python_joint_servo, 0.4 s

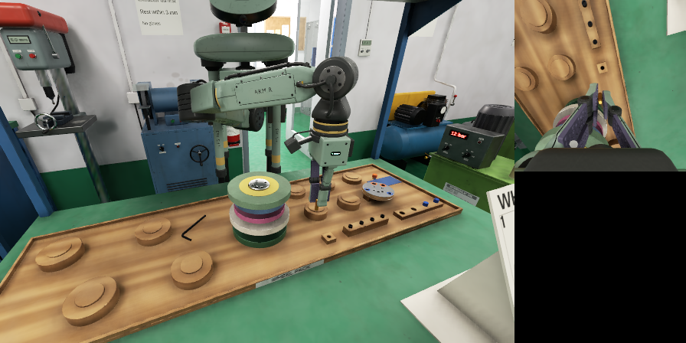R joints 30 107 -80 86 107 -101 -32, 752 144 132, 1 0 -100, 100 2 1, 7. Torso joints 617. Base. Camera 1175 -23 418, -89 6 -45, 7 100 -1
arm.servo_j([0.522, 1.876, -1.397, 1.494, 1.862, -1.754, -0.565])
arm.gripper.move(0.007)
torso.move(0.617)
base.move(0.000, 0.000, 0.000)

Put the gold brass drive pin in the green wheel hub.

arm.servo_j([0.734, 1.974, -1.321, 1.527, 1.975, -1.816, -0.254])
arm.gripper.move(0.000)
